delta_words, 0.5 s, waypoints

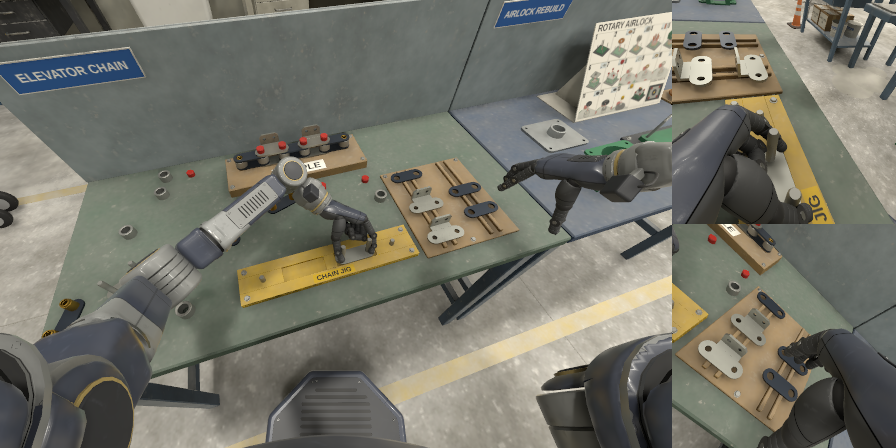R 367 395 325, 0 100 0, -43 0 90, 96, tips 15 -12 123, 21 106 124, 4 106 125, -13 107 122, -28 104 102. L 51 550 310, 21 73 -65, -95 0 -30, 41, tips 16 -6 124, 16 -79 124, 6 -45 63, -10 -43 56, -22 -42 51. Base. Head 0 54. Camera 1437, 0 81 58, 100 0 0

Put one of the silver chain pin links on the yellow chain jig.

R right 0 L down 2 tipaway 0 open 7t500505500i500495500m500500500r500500500l500500500 B500500500
